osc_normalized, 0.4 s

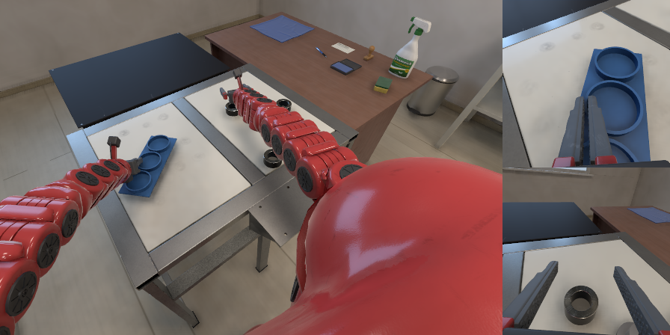R 854 -522 121, 87 -35 -34, -37 -93 0, 80. L 801 -85 48, 67 -41 -62, -51 -86 2, 5. Camera 145 -49 667, 50 -40 -77, -62 -78 0

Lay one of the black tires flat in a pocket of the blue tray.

[0.000, 0.000, 0.000, 0.000, 0.000, 0.000, -1.00, -0.002, -0.001, -0.113, 0.000, 0.006, 0.001, 1.00]
